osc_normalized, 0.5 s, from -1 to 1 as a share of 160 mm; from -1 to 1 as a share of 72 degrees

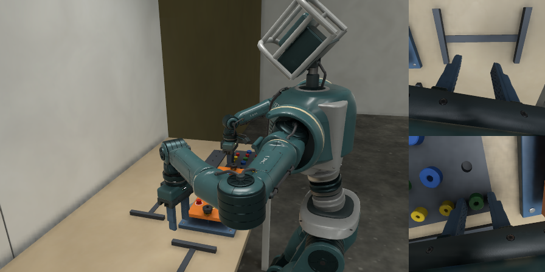R 422 -308 33, 0 1 -100, -11 99 1, 33. L 304 366 167, 0 -1 -100, 12 99 0, 47. Base. Camera -129 1049 699, 42 -84 -34, -90 -44 -4

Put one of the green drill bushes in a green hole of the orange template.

[0.000, 0.000, 0.000, 0.000, 0.000, 0.000, 0.84, 0.000, 0.000, 0.000, 0.000, 0.000, 0.000, 0.15, 0.000, 0.000, 0.000]
